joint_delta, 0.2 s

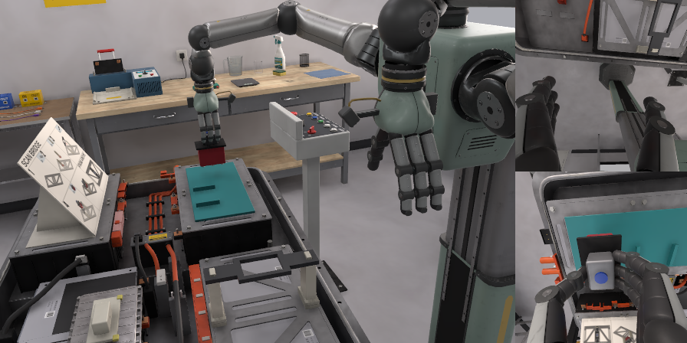R joints 124 63 -133 80 -81 16 12, 516 -543 266, 0 0 -100, 0 100 0, 33, tips 0 -26 144, 23 25 146, 0 25 146, -23 25 147. L joints 164 59 -123 143 -84 48 -104, 309 272 437, 0 -1 -100, 0 -100 1, 126, tips 0 76 145, 23 -74 147, 0 -74 147, -23 -74 147. Torso joints 918. Base. Camera 637 835 741, -18 -90 -41, -97 22 -6

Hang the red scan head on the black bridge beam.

R508497532573480490575485t500516495i500490497m500491498r500491498 L500501500500500499500500 B500500500
